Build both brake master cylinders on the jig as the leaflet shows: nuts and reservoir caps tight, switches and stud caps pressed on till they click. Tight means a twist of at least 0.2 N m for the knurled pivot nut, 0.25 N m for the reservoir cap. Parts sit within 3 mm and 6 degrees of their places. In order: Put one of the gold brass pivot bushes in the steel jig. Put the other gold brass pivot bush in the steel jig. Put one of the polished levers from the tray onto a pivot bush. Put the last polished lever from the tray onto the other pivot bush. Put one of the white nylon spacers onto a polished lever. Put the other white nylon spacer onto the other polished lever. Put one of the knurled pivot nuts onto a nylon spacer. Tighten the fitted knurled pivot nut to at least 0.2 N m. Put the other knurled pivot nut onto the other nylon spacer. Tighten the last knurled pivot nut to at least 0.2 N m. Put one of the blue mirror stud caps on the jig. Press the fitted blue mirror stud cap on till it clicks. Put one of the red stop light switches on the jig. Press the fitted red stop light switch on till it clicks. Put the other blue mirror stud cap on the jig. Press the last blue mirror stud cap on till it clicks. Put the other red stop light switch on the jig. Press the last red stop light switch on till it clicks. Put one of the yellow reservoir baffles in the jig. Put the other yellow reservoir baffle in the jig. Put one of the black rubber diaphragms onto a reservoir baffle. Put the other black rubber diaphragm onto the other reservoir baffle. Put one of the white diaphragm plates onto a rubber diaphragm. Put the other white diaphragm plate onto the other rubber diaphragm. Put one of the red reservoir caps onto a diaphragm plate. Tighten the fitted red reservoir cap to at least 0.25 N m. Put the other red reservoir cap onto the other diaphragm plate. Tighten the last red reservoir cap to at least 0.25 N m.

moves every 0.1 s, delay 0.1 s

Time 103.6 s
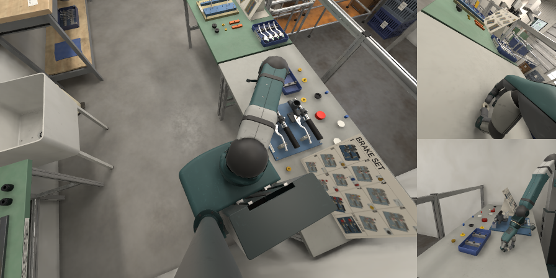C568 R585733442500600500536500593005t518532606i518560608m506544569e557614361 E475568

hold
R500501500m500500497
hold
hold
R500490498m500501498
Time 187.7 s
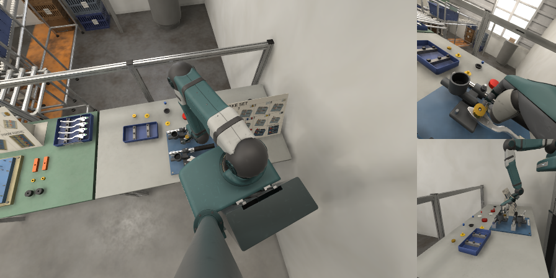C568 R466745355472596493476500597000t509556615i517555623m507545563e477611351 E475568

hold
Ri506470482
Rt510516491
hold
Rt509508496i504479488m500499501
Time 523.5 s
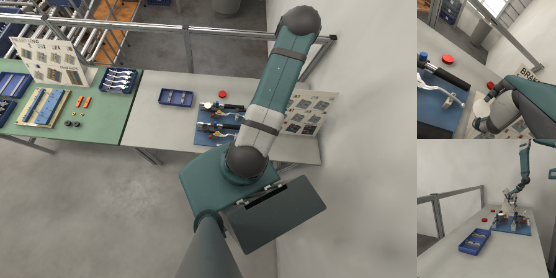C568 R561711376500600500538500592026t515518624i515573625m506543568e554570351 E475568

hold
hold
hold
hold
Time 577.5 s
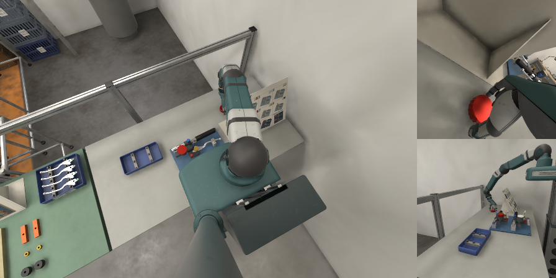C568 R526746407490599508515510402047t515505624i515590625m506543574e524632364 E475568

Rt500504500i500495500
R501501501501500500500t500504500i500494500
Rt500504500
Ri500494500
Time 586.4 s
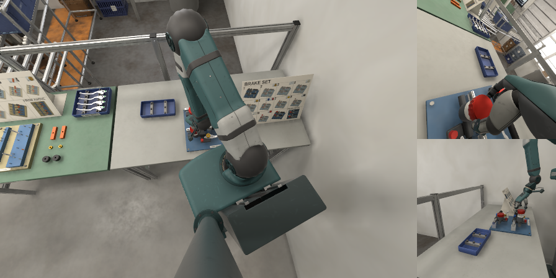C568 R480713351514599498436511576033t515514624i515579625m506545563e486570344 E475568

R499506499
R500502500
R500501500
hold
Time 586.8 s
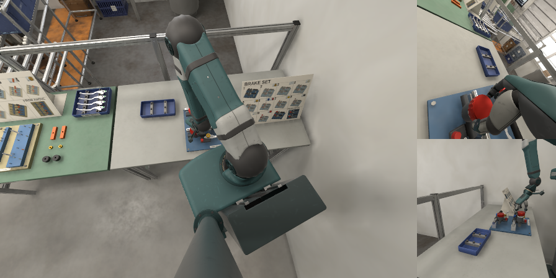C568 R480714350514599498436511576033t515514624i515579625m506545563e486572345 E475568

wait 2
R500501501
R501502502
R501504502
R501505501
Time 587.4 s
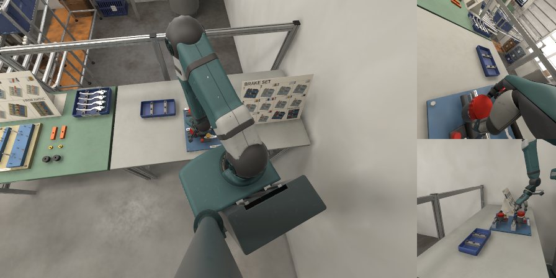C568 R480715351514599498436511576033t515514624i515579625m506545563e486573346 E475568

R500505500
R500503499
R501503499
R501503500
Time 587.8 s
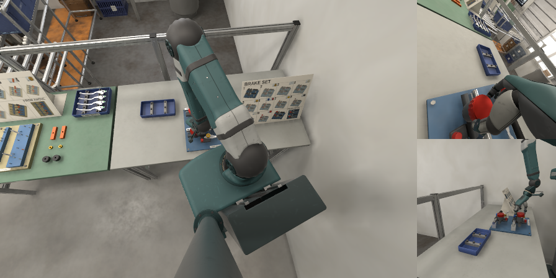C568 R480717351514599498436511576033t515514624i515579625m506545563e485575347 E475568

R500505500
R500505500
R500505500
R500504500
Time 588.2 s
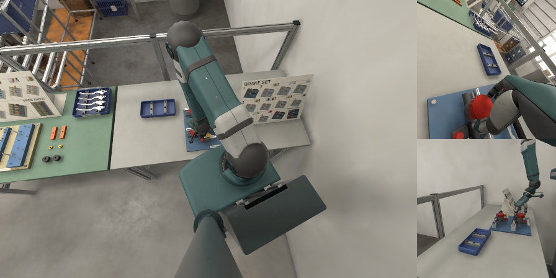C568 R480719351514599498436511576033t515514624i515579625m506545563e485577348 E475568

R500503500
hold
R500499500
hold
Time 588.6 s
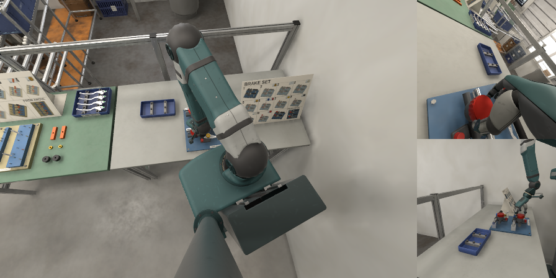C568 R480720351514599498436510576035t514512625i514580625m506545563e484578348 E475568

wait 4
Rt501509499i501491499
Rt500502500i500498500
Rt500498500i500502500
Rt500497500i500504500
R501500499t500494500i500506500m500500501
Rt501491500i501509500m500499505
Rt501494500i501506500m500498507
Rm500498508
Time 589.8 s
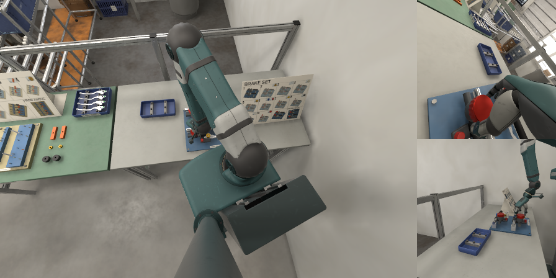C568 R480720351514599498436511576047t515505625i515588625m506544567e484578348 E475568

Rm500500506
R500500500501503503500t500501500m500500504
R501500500501507505500
R502500500501508506500
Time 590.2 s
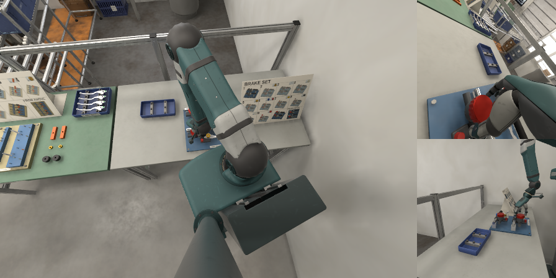C568 R480720351511599498438508578047t515505625i515589625m506543573e485579349 E475568

R501500500502508507500
R501500499502507506500
R501500499501505504500
R501500500501503503500
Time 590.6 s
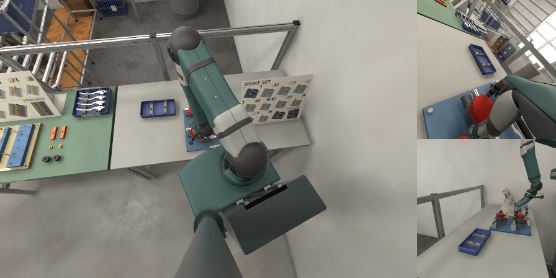C568 R480720350502600499447502585046t515505625i515589625m506543574e485582350 E475568

hold
R500500500
hold
hold
hold
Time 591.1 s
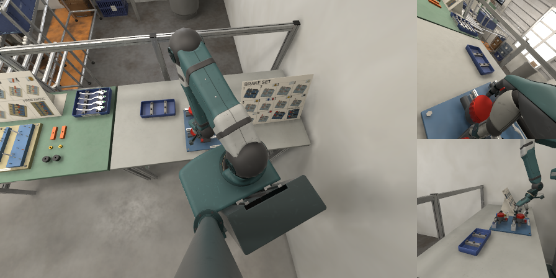C568 R480720351500600500448500586046t515505625i515589625m506543574e485583350 E475568

hold
Rt500504500i500493501
hold
Ri500494500
Rt500503500i500496500
Rt500503500i500496500
Rt500503500i499500500
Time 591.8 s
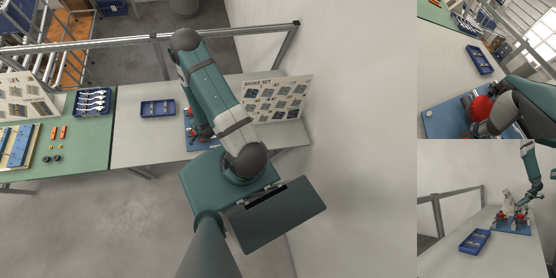C568 R480720351500600500448500586037t515510625i515581626m506543574e485583350 E475568

Rt500504500i500501500
Rt500504500
Rt500504500
Rt500504500
Rt500500499
Rt500505499i500494499m500500499
Rt501510499i501489499m500500497
Rt501513499i501487499
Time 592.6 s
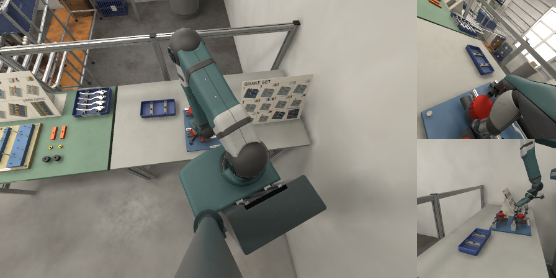C568 R480720350500600500448500586031t515515624i515580625m506543572e485583350 E475568

Rm500500497
Rt501514498i501486498m500500497
Rm500500497
Rm500500497
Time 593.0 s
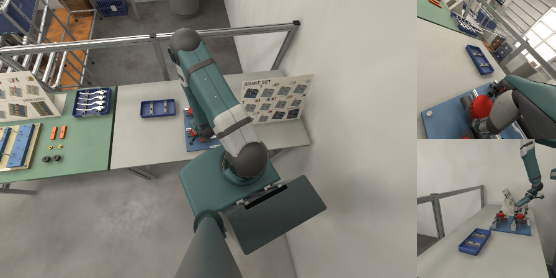C568 R480720350500600500448500586031t515516624i515580625m506543568e485583350 E475568

hold
Rm500500497
hold
Rm500500497
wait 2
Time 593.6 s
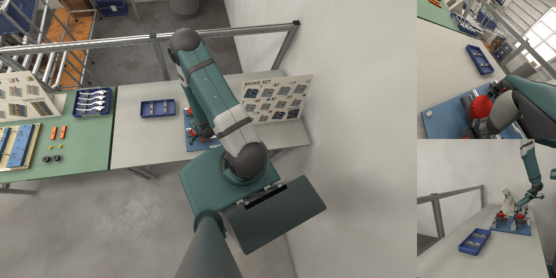C568 R480720350500600500448500586031t515516624i515580625m506544563e485583350 E475568

Rm500501499
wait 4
Rt501511499i501489499m500500501
Rt500498500i500502500m500500502
Rt499495500i501505500m500500503
Rt493497500i507503500
Rt485501500i514499500m500500502
Rt480506500i519494500m500500502
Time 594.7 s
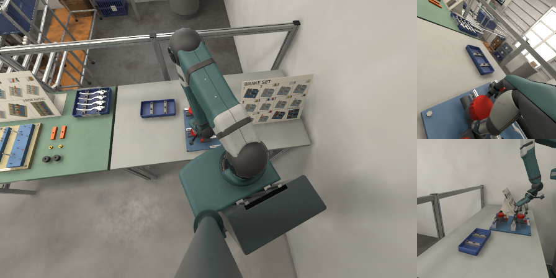C568 R480720351500600500448500586037t508512624i523583626m506544566e485583350 E475568

Rt483508499i516492500
Rt493510500i507491500m500500502
Rt504514501i498488499
Rt509516501i492485498
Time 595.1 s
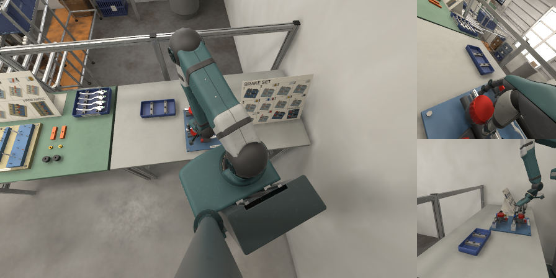C568 R480720350500600500448500586023t493521624i537573626m506544568e485583350 E475568

Rt513513501
Rm500500501
Rt512511500i492488497
Rt512511500
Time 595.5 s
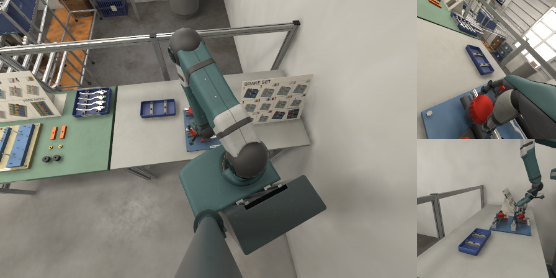C568 R480720350500600500448500586022t496522625i535573626m506544569e484583350 E475568

Rt512511499i491489497
Rt513512499i492489498
Rt513512499i491489498
Rt513513499
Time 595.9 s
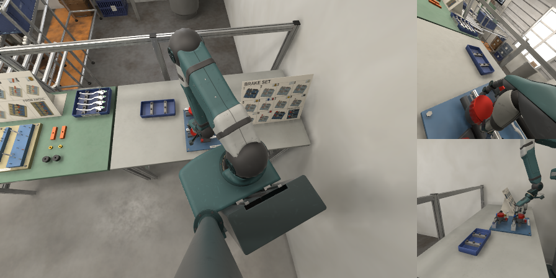C568 R480720350500600500448500585027t501518625i529576626m506544569e484583350 E475568

Ri494488497
Rt502500499i499501499
Rt500498499i501503499
Rt498496499i501504500
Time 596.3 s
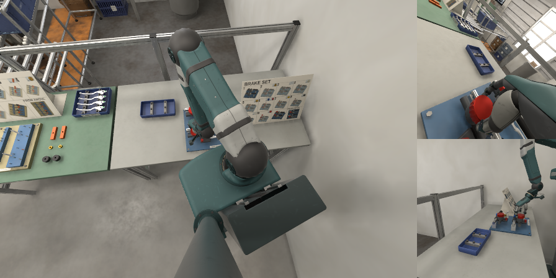C568 R480720350500600500448500585031t505516625i526579625m506544569e484583350 E475568

Rt497498500i503502500
Rt493501500i506499500
Rt490505500i510496500
Rt490506499i510494500
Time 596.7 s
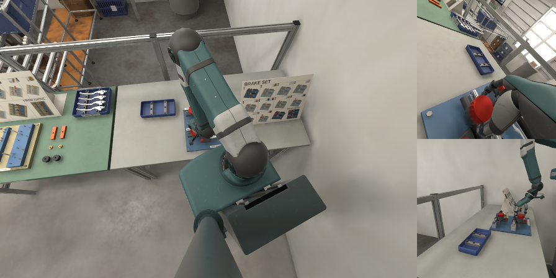C568 R480720350500600500448500586032t498515624i533580625m506544569e485583350 E475568

Rt495507500i506494500
Rt502510501i498490500
Rt508515501i493486499
Rt510516500i492486498
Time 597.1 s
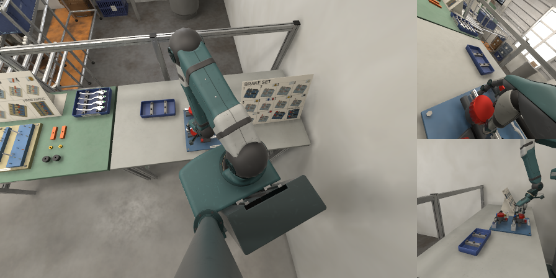C568 R480720350500600500448500586022t493522624i537572625m506544569e485583350 E475568

Rt512512501i492488498
hold
Ri493489498
Rt511512500
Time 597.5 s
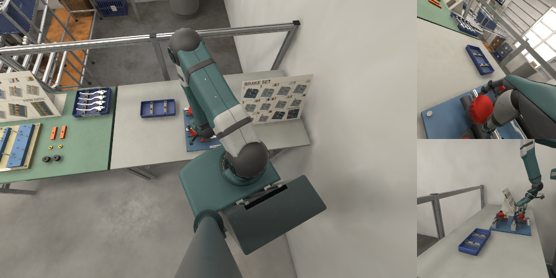C568 R480720350500600500448500586022t496521625i534573626m506544569e484583350 E475568

hold
Rt510512500
Rt510512500
Ri494489497
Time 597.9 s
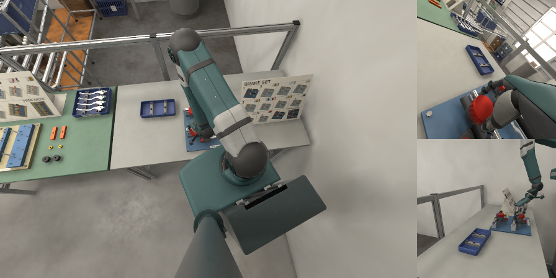C568 R480720350500600500448500586023t497521625i534573626m506544569e484583350 E475568

hold
Rt505512500i497490498
Rt499504500i501498500
Rt496498500i504503500
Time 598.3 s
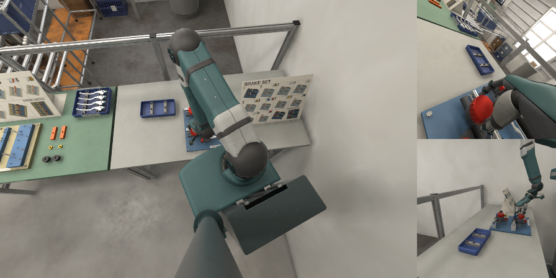C568 R480720350500600500448500586024t497520625i533574625m506544569e484583350 E475568

Rt499497500i501505500
Rt506494500i495507500
Rt514493500i487507500
Rt518494499i483506500
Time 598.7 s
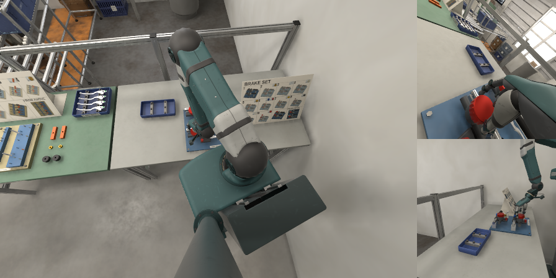C568 R480720351500600500448500586033t501515625i529581626m506544569e485583350 E475568

Rt498501500i501499500
Rt501499500i497500500m500500502
Rt506497500i494500500m500499505
Ri491501500
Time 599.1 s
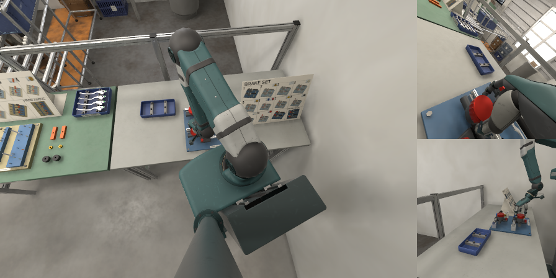C568 R480720351500600500448500586035t506513625i524583626m506544571e485583350 E475568

hold
R498500499t502494500i497505500
R495500497500498500500i498505500
R493500496
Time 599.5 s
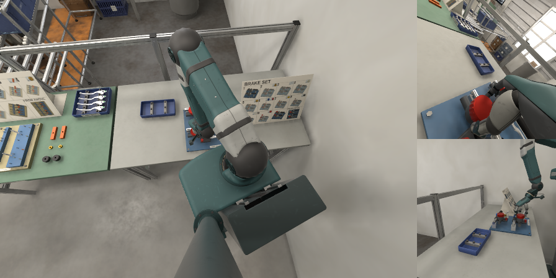C568 R479720350500600500447500585044t515506625i515587626m506543574e484583350 E475568

R494500497500498501500
R497500494500498500500t500502500i500497500
R502500488500498500500
R506500489i500498500
